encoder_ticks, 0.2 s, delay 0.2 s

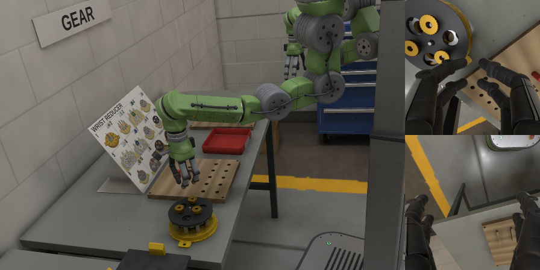R joints 31 -38 94 61 107 163 -14, 376 -372 144, 0 0 -100, 0 100 0, 126, tips 18 -74 147, 18 74 147, -18 74 147, -18 -74 147. L joints 47 -5 76 36 129 137 -125, 394 534 97, 0 -1 -100, 90 -44 1, 16, tips 18 16 147, 18 -16 147, -18 -15 147, -18 16 147. Torso joints 765. Base. Camera -292 1336 761, 54 -72 -44, -83 -54 -14
2397,1615,3121,2748,3264,3900,1891,126,18,-74,147,18,74,147,-18,74,147,-18,-74,147,2587,1996,2913,2452,3515,3603,627,16,18,16,147,18,-16,147,-18,-15,147,-18,16,147,765,0,0,2048

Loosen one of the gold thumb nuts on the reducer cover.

2397,1617,3120,2747,3264,3900,1892,126,18,-74,147,18,74,147,-18,74,147,-18,-74,147,2663,1994,2941,2391,3551,3543,313,16,18,16,147,18,-16,147,-18,-16,147,-18,16,147,765,0,0,2048
